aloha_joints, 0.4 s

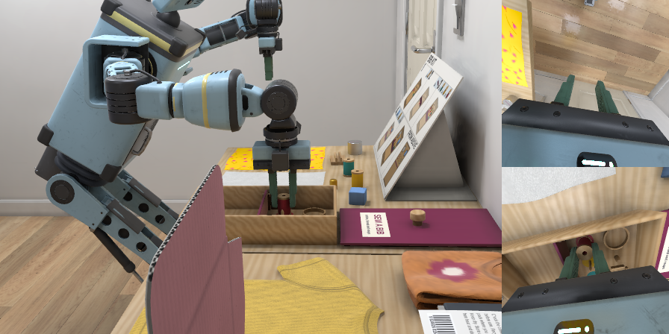R joints 118 76 -85 75 -91 89 -89, 495 -605 40, 0 0 -100, 100 -4 0, 25. L joints 136 40 -81 119 107 -100 82, 419 148 182, 0 0 -100, 0 100 0, 40. Torso joints 307. Base. Camera 561 -1753 467, -11 95 -29, 99 10 -5
[2.381, 0.692, -1.407, 2.077, 1.873, -1.751, 1.426, 0.36, 2.056, 1.332, -1.481, 1.308, -1.589, 1.554, -1.557, 0.23, 0.307, 0.000, 0.000, 0.000]

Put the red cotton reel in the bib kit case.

[2.381, 0.692, -1.407, 2.077, 1.873, -1.751, 1.426, 0.36, 2.056, 1.333, -1.480, 1.310, -1.590, 1.554, -1.556, 0.35, 0.307, 0.000, 0.000, 0.000]
